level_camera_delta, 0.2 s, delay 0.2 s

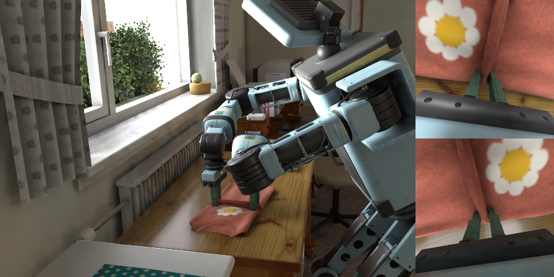R 4 569 1343, 2 100 0, -39 0 -92, 19. L 131 569 1295, -2 100 1, 40 0 92, 19. Base. Camera 586, -1 25 97, 100 5 0

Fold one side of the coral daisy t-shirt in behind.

R498503496499500500492 L498504494500500500492 B500500500
